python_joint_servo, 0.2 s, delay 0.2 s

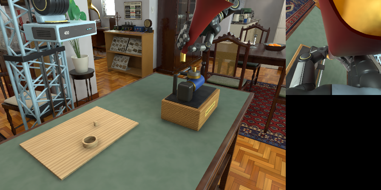R joints 6 62 23 67 -60 107 -162, 794 -123 317, -46 -75 -48, -82 15 55, 14, tips 0 -20 174, 30 12 176, 0 17 178, -30 16 177. Torso joints 679. Base. Camera 863 -894 446, -28 86 -41, 95 31 -1
arm.servo_j([0.107, 1.077, 0.398, 1.161, -1.047, 1.869, -2.827])
arm.gripper.move(0.014)
arm.move_thumb(0.000, -0.020, 0.174)
arm.move_index(0.030, 0.012, 0.176)
arm.move_middle(0.000, 0.017, 0.178)
arm.move_ring(-0.030, 0.016, 0.177)
torso.move(0.679)
base.move(0.000, 0.000, 0.000)

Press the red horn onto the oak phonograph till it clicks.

arm.servo_j([0.052, 1.061, 0.388, 1.179, -1.173, 1.796, -2.953])
arm.gripper.move(0.000)
arm.move_thumb(0.000, 0.003, 0.163)
arm.move_index(0.030, 0.009, 0.175)
arm.move_middle(0.000, -0.001, 0.170)
arm.move_ring(-0.030, -0.002, 0.169)
